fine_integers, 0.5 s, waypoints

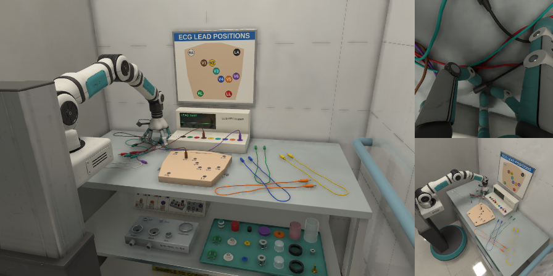R 767 -1 2, 0 0 -100, 86 -51 0, 25, tips 0 -21 133, 112 -36 130, 12 17 132, -12 17 133, -113 -37 129. Base. Camera -583 -601 570, 91 22 -35, 23 -97 -3
76656,-128,197,-27319,-15472,7,2520,0,-2064,13289,11196,-3633,13006,1248,1661,13244,-1196,1652,13267,-11284,-3680,12909,0,0,0

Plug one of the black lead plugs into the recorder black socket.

76581,-381,-298,-27567,-15019,9,2520,0,-2055,13289,11211,-3645,13002,1252,1651,13245,-1189,1658,13269,-11358,-3705,12845,1,-25,-1
